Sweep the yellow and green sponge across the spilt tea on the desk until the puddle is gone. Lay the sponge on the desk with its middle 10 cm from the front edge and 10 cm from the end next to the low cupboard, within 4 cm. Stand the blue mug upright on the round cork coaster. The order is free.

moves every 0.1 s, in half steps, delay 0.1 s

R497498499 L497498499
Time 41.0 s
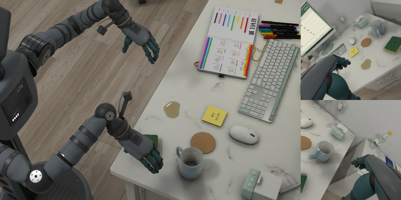C553 R489812428500600500591500458096t515488623i521606624m504606625r487607622l472604602e418781393 L484805529500600500409500542096t515512623i521394624m504394625r487393622l472396602e421801565

R492498490 L497502493
R487500477 L499510481500496500500
R477500453 L502522461500492500500
R464500426 L506534438500488500500
R457500412 L507544420500486500500
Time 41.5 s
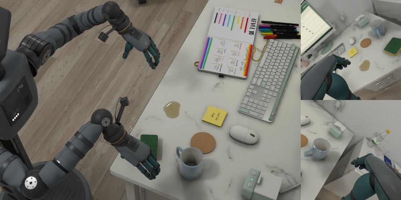C553 R485812418500600500591500458096t515488623i521606624m504606625r487607622l472604602e413782384 L485810521499600500407499537096t515512623i521394624m504394625r487393622l472396602e421800565

R457500412 L508550411501484497500
R465498432 L506546422499486498500
R480498465 L502530452497490499500
R493500488 L502514473
R496500495 L501510480499496498500
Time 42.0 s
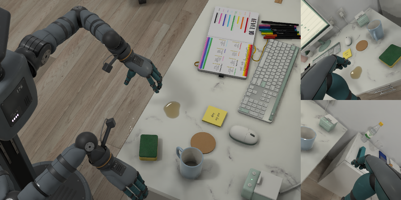C553 R478813403500600500591500458096t515488623i521606624m504606625r487607622l472604602e404784374 L487820504500600500404500527096t515512623i521394624m504394625r487393622l472396602e428788566

R495498493 L500512478e519454499
R494498491 L498512477500496500500
R494498491e496494495 L500510483500494500500e518498491
R493500494 L500510483
R493500494 L498514479500498500500
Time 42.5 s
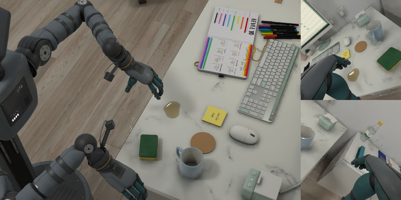C553 R477812401500600500591500458096t515488623i521606624m504606625r487607622l472604602e402783373 L488823499500600500403500523096t515512623i521394624m504394625r487393622l472396602e433785564

R495500493 L498514479500496500500
R496498495 L502526456500490500500
L507546424500486500500
R497500497 L509556402500484500500
L509558398499482498500
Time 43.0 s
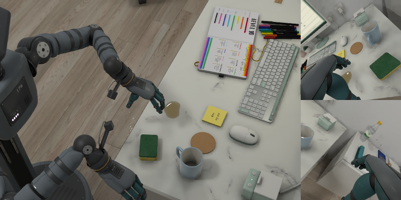C553 R477812400500600500591500458096t515488623i521606624m504606625r487607622l472604602e402783372 L489833483499600500401499513096t515512623i521394624m504394625r487393622l472396602e443806546

L508554405499486498500
L506550418500492500500
L504540440499494498500
L502528463
L499514481
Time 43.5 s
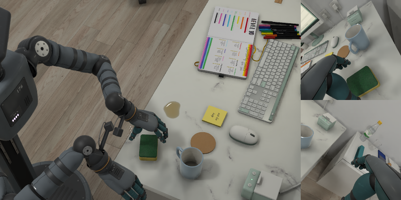C553 R476812400500600500591500458096t515488623i521606624m504606625r487607622l472604602e401783372 L492845463500600500400500505096t515512623i521394624m504394625r487393622l472396602e446817526

L500504494
hold
hold
hold
hold
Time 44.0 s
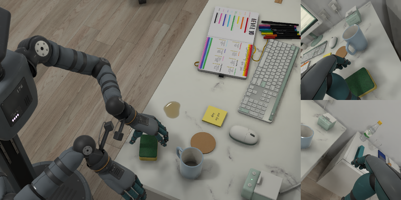C553 R476812400500600500591500458096t515488623i521606624m504606625r487607622l472604602e402783372 L492846462500600500400500505096t515512623i521394624m504394625r487393622l472396602e446817525

L496500501
R496498500 L494498502
hold
hold
L498502501m500501500r500501500
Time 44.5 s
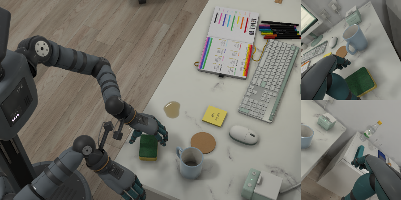C553 R476812400500600500591500458096t515488623i521606624m504606625r487607622l472604602e401783372 L491846462500600500400500505096t515512623i521394624m504394625r487393622l472396602e446817526

R498500501 L498512501t500494501i500506501m500506500r500506500l500504502
L499524498t500489501i500511501m500512500r500512500l500509504
L499534498t500489501i500512501m500512500r500512500
L497538499t500488500i500512500m500512500r500512500
L498536501t500488500i500512500m500512500r500512500l501505503
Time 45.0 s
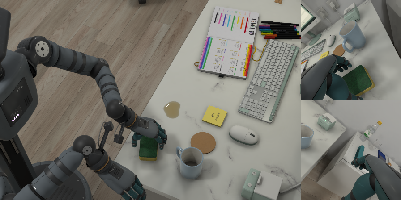C553 R476812400500600500591500458096t515488623i521606624m504606625r487607622l472604602e401783372 L492853462500600500400500505077t515499624i521408626m504407625r488407622l472404606e444819526

L500528500t500488500i500511500m500512500r500512500l501510503
L498516501t500487500i500511500m500512500r500512500l501513503
Lt500497500i500501500m500501500r500505500
Lt500491500i500504500m500501500r500504500l500506500
Lt501486498i500507499m500502499r500504500l500504500
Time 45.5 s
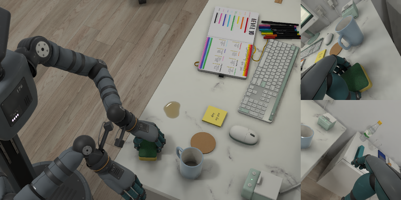C553 R476812400500600500591500458096t515488623i521606624m504606625r487607622l472604602e401783372 L492857462501600500400501505056t515489624i521418626m504418625r487419622l473418609e443820526

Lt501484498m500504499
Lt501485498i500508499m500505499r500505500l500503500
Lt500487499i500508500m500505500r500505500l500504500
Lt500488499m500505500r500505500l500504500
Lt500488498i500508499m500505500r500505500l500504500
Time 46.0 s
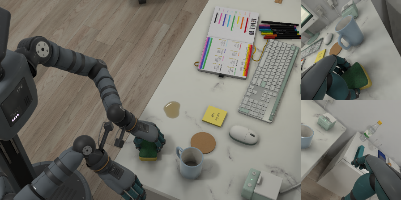C553 R476812400500600500591500458096t515488623i521606624m504606625r487607622l472604602e401783372 L492857462500600500400500505042t516480624i521423625m504422625r487423622l473423609e443820526

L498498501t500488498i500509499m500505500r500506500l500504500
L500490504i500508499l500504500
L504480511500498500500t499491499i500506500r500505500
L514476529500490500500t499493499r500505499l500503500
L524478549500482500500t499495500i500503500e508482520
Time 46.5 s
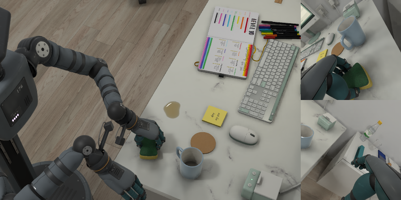C553 R476812400500600500591500458096t515488623i521606624m504606625r487607622l472604602e401783372 L493854465500600500400500501039t517480624i521426626m504425625r487427622l472427609e444819528

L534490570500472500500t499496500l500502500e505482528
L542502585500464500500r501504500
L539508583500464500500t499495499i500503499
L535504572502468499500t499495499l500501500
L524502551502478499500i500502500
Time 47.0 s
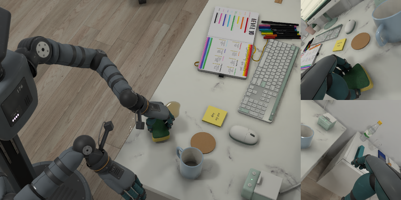C553 R476812400500600500591500458096t515488623i521606624m504606625r487607622l472604602e401783372 L504854486500600500404500472044t516484625i521425625m504426625r487429622l472429609e443815535

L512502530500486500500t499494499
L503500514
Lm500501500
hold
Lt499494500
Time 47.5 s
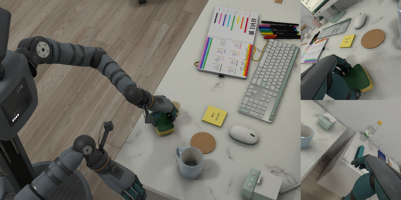C553 R476812400500600500591500458096t515488623i521606624m504606625r487607622l472604602e401783372 L506854490500600500406500466046t516486625i521424626m504425625r488430622l472429609e443815536

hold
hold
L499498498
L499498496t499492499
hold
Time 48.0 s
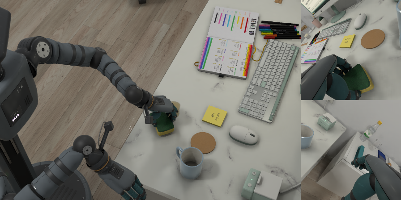C553 R476812400500600500591500458096t515488623i521606624m504606625r487607622l472604602e401783372 L506854490500600500406500466047t516487625i521425626m504425626r488430622l472429609e443815536

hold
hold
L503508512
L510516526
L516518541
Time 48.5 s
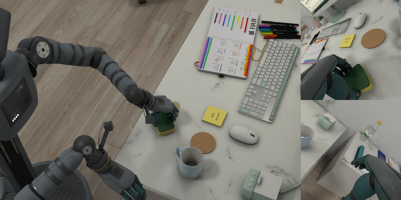C553 R476812400500600500591500458096t515488623i521606624m504606625r487607622l472604602e401783372 L508856492500600500406500466046t516486625i521425626m504425626r488430622l472429609e442815537

L521514554
L526510565t499492499
L530508572t499490499i500503499e497476529
L531506574t499489499i500504499m500502499
L530504572
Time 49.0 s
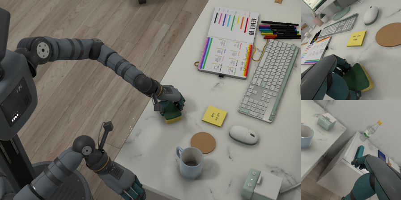C553 R476812400500600500591500458096t515488623i521606624m504606625r487607622l472604602e401783372 L516858509500600500406500466045t517486625i521426625m504426625r488430622l472429609e441809545

L528504560t499488499
L526504544m500501500
L517502510
L505502474t498490499
L486502448t499491499
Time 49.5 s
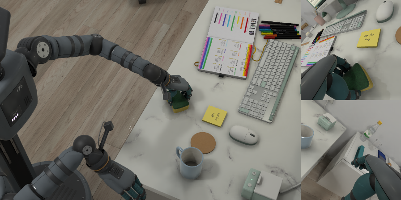C553 R476812401500600500591500458096t515488623i521606624m504606625r487607622l472604602e402783372 L522858516500600500406500465042t516484625i521426625m504427625r488430622l472429609e442808545

L470504430t499493499i500502500
L464504426
L462502425500500500500t500495500i500502500
L460494426m500501500
L464486430
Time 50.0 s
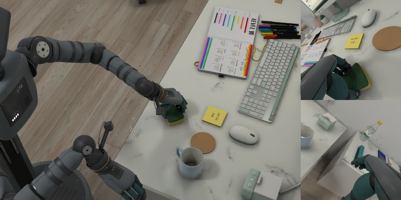C553 R476812400500600500591500458096t515488623i521606624m504606625r487607622l472604602e401783372 L514857497500600500406500466044t516485625i521425626m504426625r488430622l472429609e443814538

L472482445
L479480463m500501500e512500482
L486486482t499493499i500502500
hold
Lm500501500
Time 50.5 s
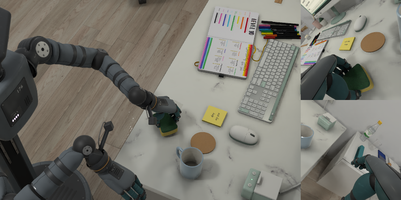C553 R476812400500600500591500458096t515488623i521606624m504606625r487607622l472604602e401784372 L509854489500600500406500466046t516486625i521424626m504426626r488430622l472429609e445814534

hold
L497498497
L493498488
L485498474
L471496449
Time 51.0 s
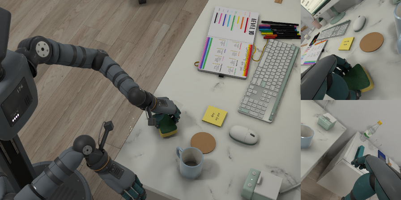C553 R476812400500600500591500458096t515488623i521606624m504606625r487607622l472604602e401784372 L508854486500600500406500466046t516486625i521424626m504425626r488430622l472429609e445815532

L460496426
L451494408
L445496399
L450504406
L458514422
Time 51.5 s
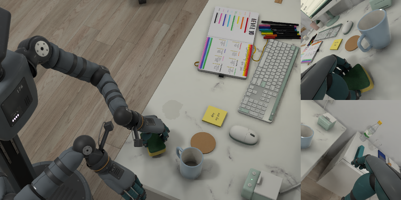C553 R476812400500600500591500458096t515488623i521606624m504606625r487607622l472604602e401784372 L495854462500600500406500466046t516486625i521424626m504425626r488430622l472429609e446821514

L472520451e497506458
L483520474
L492512490
hold
hold
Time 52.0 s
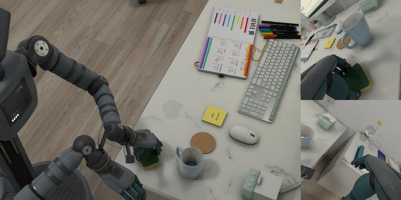C553 R476812400500600500591500458096t515488623i521606624m504606625r487607622l472604602e401783372 L492857454500600500406501465046t516486625i520424626m504425626r488430622l472429609e445822508

hold
L498502501t499496500i501500500m500498500r500499500l500497500
L500502500t499508501i501488501m500486501r500485502l500488500
L500500500t499521500i500477500m500474500r500477502l500474497
L500498500t500522498i500475498m500477500r501474500l499474494
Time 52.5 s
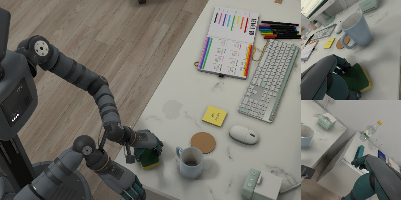C553 R476812400500600500591500458096t515488623i521606624m504606625r487607622l472604602e401783372 L492857454500600500406500466067t515494626i521412627m504412627r487416624l472416610e445822508

Lt500519497i500484498m500481498r500476497l500481493
L501494502t500509498i500491498r500485497
L501482502r500493498l500494497
L500466500l499494497
L503442501497500499500
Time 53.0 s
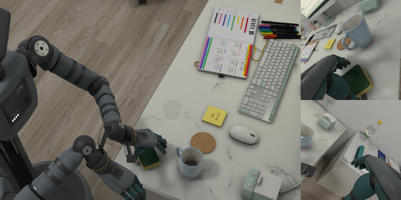C553 R476812400500600500591500458096t515488623i521606624m504606625r487607622l472604602e401783372 L492853454500600500406500466096t515512623i521394624m504394625r488393622l472398603e446821507

L510420503490500497500
L529412508477500492500
L550414513463500487500e516480535
L562426514455500483500e508486546
L563442514451500480500
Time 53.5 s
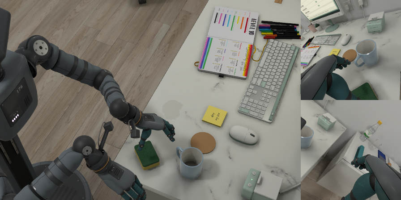C553 R476812400500600500591500458096t515488623i521606624m504606625r487607622l472604602e401783372 L503831455509596474406500466096t515512623i521394624m504394625r488393621l472395602e450816514

L565466513450500481500
L565486513450500481500
L560502511454500482500
L551510510460498486500
L535512508472498489500
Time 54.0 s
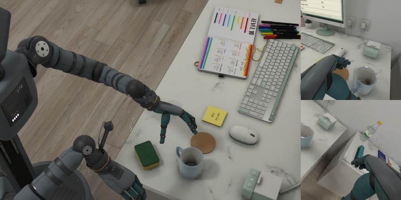C553 R476812400500600500591500458096t515488623i521606624m504606625r487607622l472604602e401783372 L521826456523573436406499466096t515512623i521394624m504393625r488393621l472395602e444820524

L519510505484498491500
L507506502491500495500
hold
hold
hold
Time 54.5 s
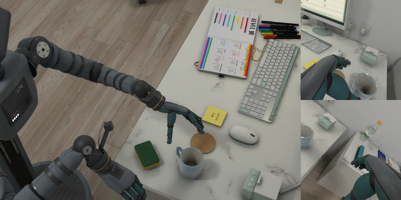C553 R476812400500600500591500458096t515488623i521606624m504606625r487607622l472604602e401783372 L524827457525567430406500466096t515512623i521394624m504393625r488393621l472395602e442822525

hold
L501510491
L505522479
L511540461
L516552448
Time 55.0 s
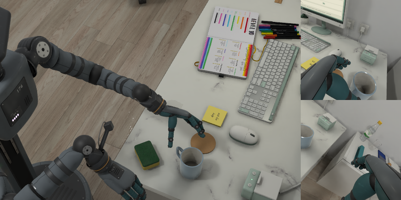C553 R476812400500600500591500458096t515488623i521606624m504606625r487607622l472604602e401783372 L526833452525567430406500466096t515512623i521394624m504393625r488393621l472395602e442823520

L515552451
L512542459
L510530470
L505522479
L500510489
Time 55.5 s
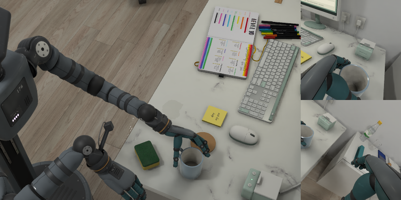C553 R476812400500600500591500458096t515488623i521606624m504606625r487607622l472604602e401783372 L530844442525567430406500466096t515512623i521394624m504393625r488393621l472395602e442824510

L499500496
hold
hold
hold
hold
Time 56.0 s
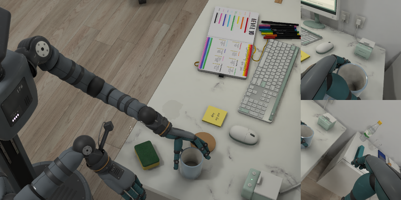C553 R476812400500600500591500458096t515488623i521606624m504606625r487607622l472604602e401783372 L530844441525567430406500466096t515512623i521394624m504393625r488393621l472395602e442824509

L499500503
hold
hold
hold
L496500501t500495501i500505501m500506500r500506500l500504502
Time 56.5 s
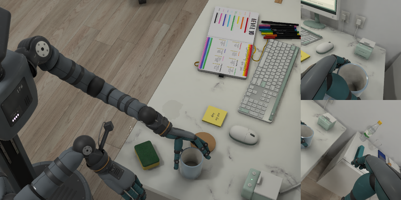C553 R476812400500600500591500458096t515488623i521606624m504606625r487607622l472604602e401783372 L530844441525567430406500466096t515512623i521394624m504393625r488393621l472395602e442824509

Lt500489501i500511501m500512500r500511500l501508504
L498500501t500488501i500512501m500513500r500512500l500508504
Lt500487500i500512500m500513500r500512500
Lt500496500i500502500m500502500r500507500l500506503
Lt500484501i500507501m500504501r500506500l500507503
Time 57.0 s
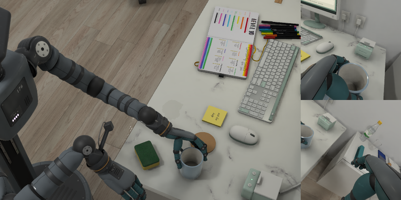C553 R476812400500600500591500458096t515488623i521606624m504606625r487607622l472604602e401783372 L530845441525567430406500466075t515499624i521409625m504409625r488409622l472404607e442824509

Lt501471499i500513501m500507500
Lt502461495i500520499m500511499
L499490503t502463495r500506500
L500480506t502462494i499521499m501512499l500502500
L504466516e516486513
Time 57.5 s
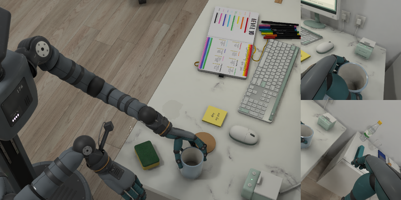C553 R476813400500600500591500458096t515488623i521606624m504606625r487607622l472604602e401783372 L530843442525567430406500466071t515495625i521410625m504409625r488411621l472411609e443824510

L509460529
L520470550
L528484564
L532494576
L531498578
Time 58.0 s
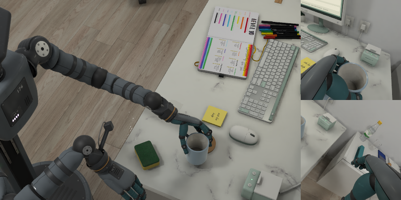C553 R476812400500600500591500458096t515488623i521606624m504606625r487607622l472604602e401783372 L537838456525567430406500466071t515495625i520410625m504409625r488411622l472412609e446820519

L528502571
L523508558
L515508539500498500500
L506508521
L499504509
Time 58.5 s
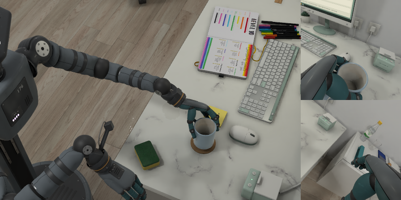C553 R476812400500600500591500458096t515488623i521606624m504606625r487607622l472604602e401783372 L543840470526567430406500466071t515495625i520410625m504409625r488411622l472412609e447817525

hold
hold
hold
hold
L497496497
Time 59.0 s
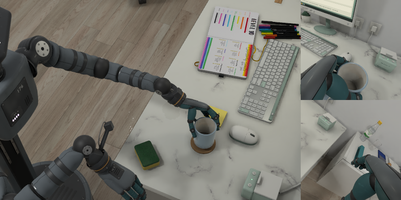C553 R476812400500600500591500458096t515488623i521606624m504606625r487607622l472604602e401783372 L543841470526567430406500465071t515495625i520410625m504409625r488411622l472412609e447817525

L496496495
Lt501463494i500521499m500512499
L495496498
hold
hold
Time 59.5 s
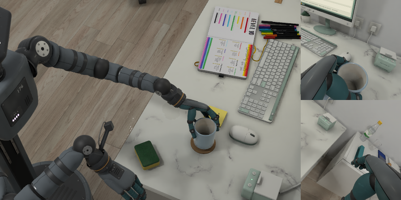C553 R476812400500600500591500458096t515488623i521606624m504606625r487607622l472604602e401783372 L543841470526567430406500465071t515495625i521410625m504409625r488411622l472412609e446817525

L496502501
L496508501
L497510499
L497510499
hold
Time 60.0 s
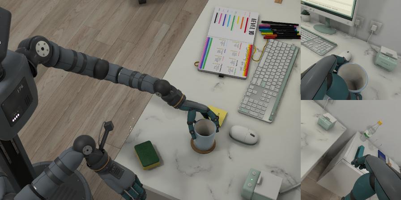C553 R476812400500600500591500458096t515488623i521606624m504606625r487607622l472604602e401783372 L543843470526567430406500465071t515495625i521410625m504409625r488411622l472412609e446818525

hold
Lt501472497i500516500m500509499r501505500
L496498500t500490500i500505500m500503500r500502500
L496496501t500501500i500499500m500499500r500499500
Lt500501500i500498500r500498500l500498500
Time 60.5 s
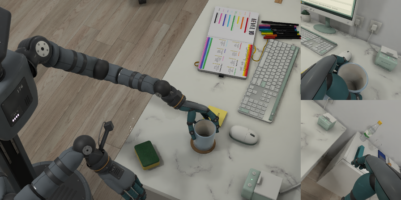C553 R476812400500600500591500458096t515488623i521606624m504606625r487607622l472604602e401783372 L543843470526567430406500465073t515497625i521409625m504408625r488411621l472412609e446818525

L494494502t500501500i500498500m500498500r500498500
L495494504t500501500i500498500m500497500r500497500l501500500
L494488511t500506500i500495500m500494500r500493500l500494498
L490480519t500511499i500491500m500490500r500488500l500487494
L483462533t500512499i500491500m500489500r500487500l499486493
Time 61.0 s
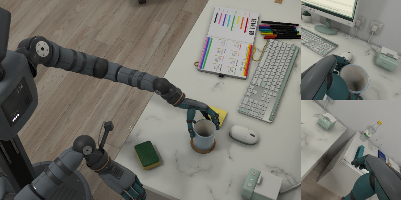C553 R476812400500600500591500458096t515488623i521606624m504606625r487607622l472604602e401783372 L542841473526567430406500465087t515504624i521402625m503401625r488402622l472405607e445817527

L479446545r500491500e494480550
L476438554i500496499l500496498
L475438557l500500501
L476438554
L479442549l500499500
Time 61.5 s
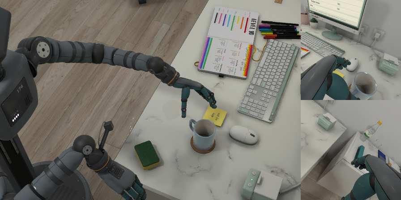C553 R476812400500600500591500458096t515488623i521606624m504606625r487607622l472604602e401784372 L536825487526567430406500465096t515512623i521394624m503394625r488393622l472397603e442811543

L482456537l500499499
L487472522
L494486511
hold
hold
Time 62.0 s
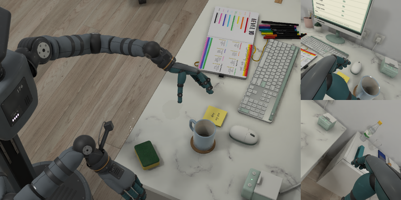C553 R476812400500600500591500458096t515488623i521606624m504606625r487607622l472604602e401784372 L534818493526567430406500465096t515512623i521394624m503394625r488393622l473399604e441807548

hold
hold
hold
hold
hold
